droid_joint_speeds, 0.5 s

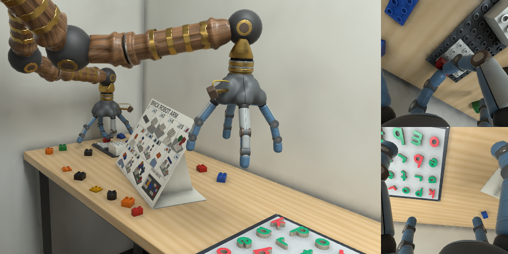R joints -73 50 77 95 -50 -103 -103, 631 26 269, 0 0 -100, 0 100 0, 195, tips 0 -110 179, 109 0 179, 0 109 179, -109 0 179. L joints -61 -39 101 70 39 -81 75, 215 845 37, 0 0 -100, 58 -82 0, 1, tips 0 10 164, 133 0 167, 0 -11 164, -132 0 168. Torso joints 583. Base. Camera 429 -851 540, 10 96 -25, 99 -9 5

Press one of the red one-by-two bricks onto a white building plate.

[0.00, 0.00, 0.00, -0.01, 0.00, 0.00, 0.01, 0.00, 0.000, 0.000, 0.000, 0.000, 0.000, 0.000, 0.000, 0.000, 0.000, 0.000, 0.000, 0.000, -0.04, 0.00, 0.01, -0.09, 0.01, 0.06, -0.02, 1.00, 0.000, 0.000, 0.000, 0.000, 0.000, 0.002, 0.002, -0.002, 0.001, 0.000, 0.000, 0.000, 0.000, 0.000, 0.000, 0.000]
